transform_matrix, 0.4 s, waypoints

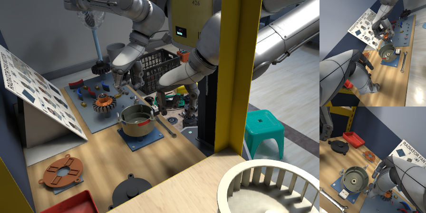R 536 109 139, 1 0 -100, 100 -9 1, 8, tips 17 33 122, 18 68 124, 7 47 80, -11 44 71. L 550 321 166, 0 0 -100, -58 82 0, 31, tips 13 -18 134, 16 -83 135, 7 -47 80, -11 -44 71. Base. Camera 930 704 553, -54 -63 -56, -72 69 -8
right matrix: 0.094 0.996 0.006 0.536 0.996 -0.094 -0.004 0.109 -0.003 0.006 -1.000 0.139; gripper: 0.008; thumb: 0.017 0.033 0.122; index: 0.018 0.068 0.124; middle: 0.007 0.047 0.080; ring: -0.011 0.044 0.071
left matrix: -0.817 -0.577 0.001 0.550 -0.577 0.817 -0.001 0.321 -0.001 -0.001 -1.000 0.166; gripper: 0.031; thumb: 0.013 -0.018 0.134; index: 0.016 -0.083 0.135; middle: 0.007 -0.047 0.080; ring: -0.011 -0.044 0.071
base: 0.000 0.000 0.000

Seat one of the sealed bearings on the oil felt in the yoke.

right matrix: 0.096 0.995 0.003 0.537 0.995 -0.095 -0.006 0.110 -0.006 0.004 -1.000 0.139; gripper: 0.016; thumb: 0.015 0.024 0.129; index: 0.017 0.080 0.132; middle: 0.007 0.047 0.079; ring: -0.011 0.043 0.071
left matrix: -0.817 -0.577 0.001 0.550 -0.577 0.817 0.000 0.321 -0.001 -0.001 -1.000 0.165; index: 0.017 -0.083 0.135; middle: 0.006 -0.047 0.080; ring: -0.011 -0.043 0.071
